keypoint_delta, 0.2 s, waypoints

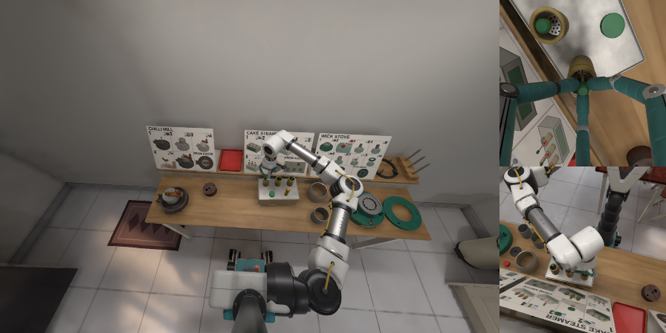R 102 898 495, -1 100 -2, -86 -2 -51, 9, tips 0 -11 199, 10 6 199, -9 5 199. Base. Camera 1100, 0 84 54, 100 0 0

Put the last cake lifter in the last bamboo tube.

R500504500493500496508501505t501508498i488492495m513494495 B500500500
